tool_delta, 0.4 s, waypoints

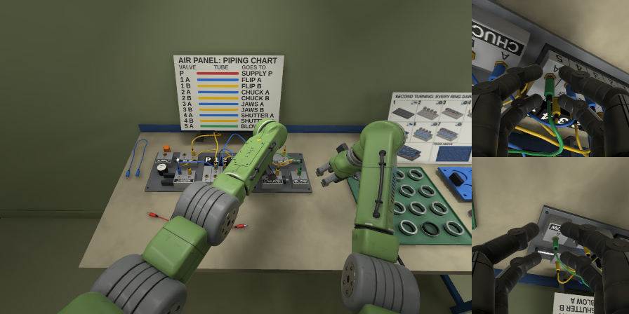R 302 580 473, -12 94 32, -94 0 -35, 21, tips 18 -19 146, 18 18 146, -18 19 146, -18 -18 146. L 63 660 556, -13 96 25, -90 0 -44, 16, tips 18 16 147, 18 -16 147, -18 -16 146, -18 16 147. Base. Head 0 46. Camera 749, 0 72 70, 100 0 0

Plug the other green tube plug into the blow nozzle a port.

R500500500500500500500t500500500i500499500m500500500r500500500 L499498501500500500501t500500500i500500500m500500500r500500500 B500500500
